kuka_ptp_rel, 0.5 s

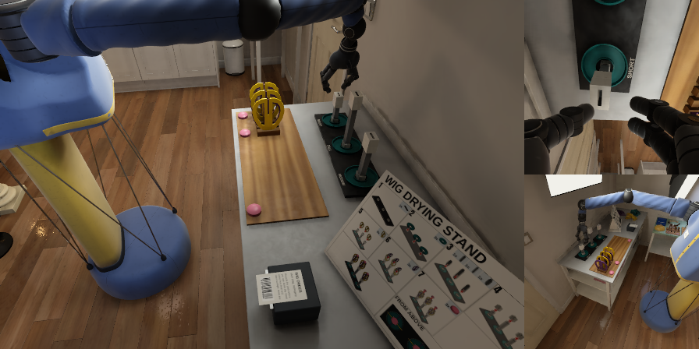R joints 95 28 -102 57 -70 21 -40, 1031 -214 998, 9 31 -95, -96 29 0, 45, tips 0 -34 176, 15 33 178, -15 33 178. Torso joints 740. Base. Camera 335 -1175 1556, 25 69 -68, 93 -37 -2

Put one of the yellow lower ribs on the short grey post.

PTP_REL {A1 9.33, A2 -0.02, A3 -8.83, A4 24.23, A5 -1.16, A6 -12.17, A7 25.65}
